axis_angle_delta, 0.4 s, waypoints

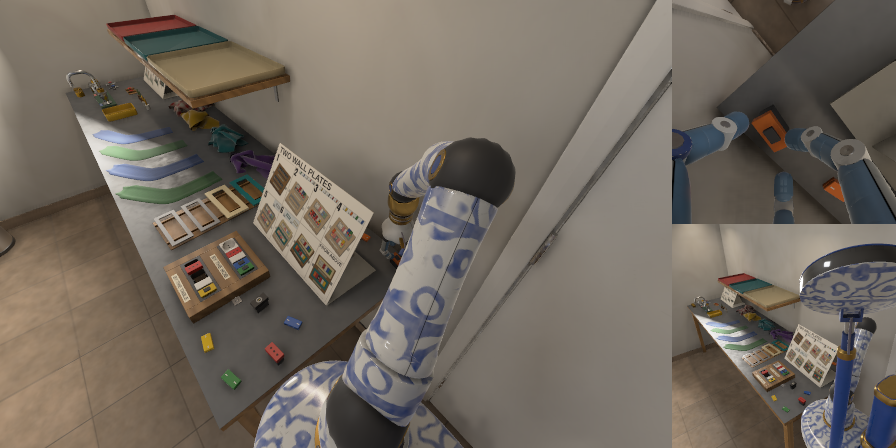R 332 -385 67, 0 -5 -100, 93 36 -2, 46, tips 0 -41 147, 9 5 146, -36 20 147. Base. Head -39 45. Camera 3 100 743, 55 -44 -70, -63 -78 0

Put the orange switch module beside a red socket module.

position: 0.0 0.0 -3.5; rotation: -0.35 0.29 0.89 0.7; thumb: 0.0 0.0 0.0; index: 0.0 0.1 0.0; middle: 0.0 0.0 0.0
base: 0.0 0.0 0.0
